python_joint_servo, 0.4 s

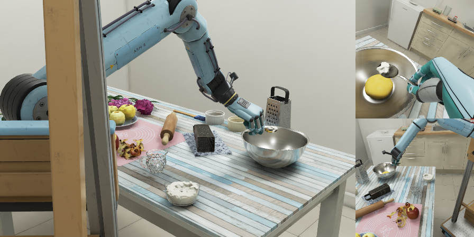R joints 51 60 19 80 95 -58 -30, 689 -643 143, 16 -29 -94, -60 -79 15, 0, tips 19 46 123, 22 56 126, 4 34 90, -10 38 107, -18 34 62. Torso joints 725. Camera -662 -338 646, 95 -2 -32, -2 -100 0
arm.servo_j([0.893, 1.046, 0.328, 1.402, 1.652, -1.011, -0.531])
arm.gripper.move(0.000)
arm.move_thumb(0.019, 0.046, 0.123)
arm.move_index(0.022, 0.056, 0.126)
arm.move_middle(0.004, 0.034, 0.090)
arm.move_ring(-0.010, 0.038, 0.107)
arm.move_little(-0.018, 0.034, 0.062)
torso.move(0.725)

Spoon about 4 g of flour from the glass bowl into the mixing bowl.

arm.servo_j([0.846, 1.093, 0.296, 1.303, 1.648, -1.118, -0.875])
arm.move_thumb(0.020, 0.059, 0.117)
arm.move_index(0.020, 0.047, 0.123)
arm.move_middle(0.004, 0.037, 0.095)
arm.move_ring(-0.010, 0.035, 0.103)
arm.move_little(-0.018, 0.033, 0.063)
